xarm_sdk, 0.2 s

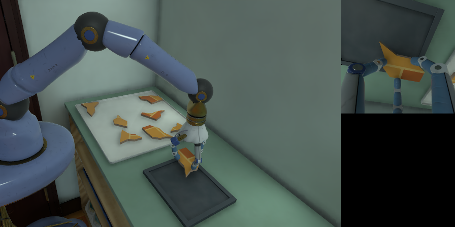R 532 -285 60, 0 0 -100, 28 96 0, 59, tips 0 -36 146, 35 20 147, -33 17 147. Base. Camera 83 -787 616, 50 71 -50, 84 -54 8
arm.set_servo_cartesian([532.5, -284.8, 60.5, 179.8, -0.1, 163.5])
arm.set_gripper_position(354)
arm.move_thumb(0.0, -36.0, 145.9)
arm.move_index(34.5, 20.0, 146.5)
arm.move_middle(-32.8, 17.0, 146.7)
base.move(0.0, 0.0, 0.0)

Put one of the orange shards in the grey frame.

arm.set_servo_cartesian([531.5, -300.7, 56.3, 180.0, 0.0, 163.3])
arm.set_gripper_position(265)
arm.move_thumb(0.0, -21.4, 141.3)
arm.move_index(14.2, 8.1, 139.5)
arm.move_middle(-13.1, 6.9, 139.6)
base.move(0.0, 0.1, 0.0)
